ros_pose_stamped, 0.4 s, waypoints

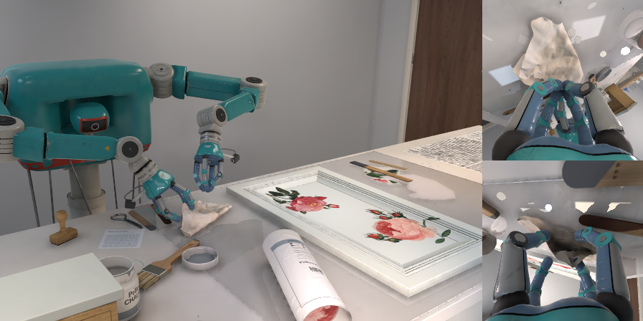R 520 91 38, 34 51 -79, -65 73 19, 50, tips 0 -32 123, 31 0 123, 0 32 123, -31 0 123. L 475 197 70, 49 -38 -78, 72 68 12, 4, tips 0 8 124, 9 0 124, 0 -9 124, -8 0 124. Camera 1605 -475 566, -78 54 -30, 57 82 1
right_pose: {position: {x: 0.5197, y: 0.0908, z: 0.0382}, orientation: {x: -0.308, y: 0.894, z: 0.196, w: 0.259}}
right_gripper: {position: 0.0504}
right_thumb: {thumb_x: 0.0000, thumb_y: -0.0319, thumb_z: 0.1230}
right_index: {index_x: 0.0314, index_y: 0.0000, index_z: 0.1232}
right_middle: {middle_x: 0.0000, middle_y: 0.0319, middle_z: 0.1229}
right_ring: {ring_x: -0.0313, ring_y: 0.0000, ring_z: 0.1229}
left_pose: {position: {x: 0.4751, y: 0.1965, z: 0.0702}, orientation: {x: 0.391, y: 0.860, z: -0.078, w: 0.320}}
left_gripper: {position: 0.0037}
left_thumb: {thumb_x: 0.0000, thumb_y: 0.0081, thumb_z: 0.1236}
left_index: {index_x: 0.0086, index_y: 0.0000, index_z: 0.1237}
left_middle: {middle_x: 0.0000, middle_y: -0.0091, middle_z: 0.1237}
left_ring: {ring_x: -0.0076, ring_y: 0.0000, ring_z: 0.1242}

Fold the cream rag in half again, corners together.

right_pose: {position: {x: 0.5201, y: 0.0910, z: 0.0387}, orientation: {x: -0.308, y: 0.894, z: 0.196, w: 0.260}}
right_gripper: {position: 0.0506}
right_thumb: {thumb_x: 0.0000, thumb_y: -0.0320, thumb_z: 0.1230}
right_index: {index_x: 0.0321, index_y: 0.0000, index_z: 0.1231}
right_middle: {middle_x: 0.0000, middle_y: 0.0313, middle_z: 0.1228}
right_ring: {ring_x: -0.0313, ring_y: 0.0000, ring_z: 0.1228}
left_pose: {position: {x: 0.5026, y: 0.1807, z: 0.0674}, orientation: {x: 0.455, y: 0.830, z: -0.135, w: 0.292}}
left_gripper: {position: 0.0000}
left_thumb: {thumb_x: 0.0000, thumb_y: -0.0016, thumb_z: 0.1197}
left_index: {index_x: -0.0041, index_y: 0.0000, index_z: 0.1179}
left_middle: {middle_x: 0.0000, middle_y: 0.0037, middle_z: 0.1179}
left_ring: {ring_x: 0.0067, ring_y: 0.0000, ring_z: 0.1181}
